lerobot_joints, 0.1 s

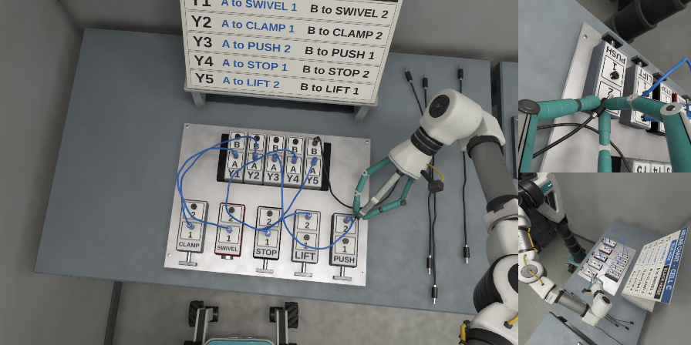R joints 69 43 -94 42 -57 105 97, 477 -287 68, -58 49 -66, 31 87 38, 9, tips 0 -13 198, 6 4 198, -11 6 199. Torso joints 424. Base. Camera 310 -67 1083, 24 1 -97, 2 -100 -1
{"j1.pos": 68.9, "j2.pos": 43.4, "j3.pos": -94.4, "j4.pos": 42.5, "j5.pos": -57.1, "j6.pos": 104.7, "j7.pos": 96.5, "grip.pos": 5, "thumb_x.pos": 0.0, "thumb_y.pos": -13.0, "thumb_z.pos": 198.4, "index_x.pos": 6.3, "index_y.pos": 3.7, "index_z.pos": 197.5, "middle_x.pos": -10.7, "middle_y.pos": 6.1, "middle_z.pos": 198.9, "t1.pos": 424.4, "forward.pos": 0.0, "left.pos": 0.0, "turn_left.pos": 0.0}

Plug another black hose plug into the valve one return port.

{"j1.pos": 68.6, "j2.pos": 43.2, "j3.pos": -94.4, "j4.pos": 42.1, "j5.pos": -57.1, "j6.pos": 104.6, "j7.pos": 96.2, "grip.pos": 0, "thumb_x.pos": 0.0, "thumb_y.pos": -10.3, "thumb_z.pos": 197.6, "index_x.pos": 6.4, "index_y.pos": 4.1, "index_z.pos": 197.3, "middle_x.pos": -7.7, "middle_y.pos": 3.1, "middle_z.pos": 197.8, "t1.pos": 424.4, "forward.pos": -0.1, "left.pos": 0.0, "turn_left.pos": 0.0}
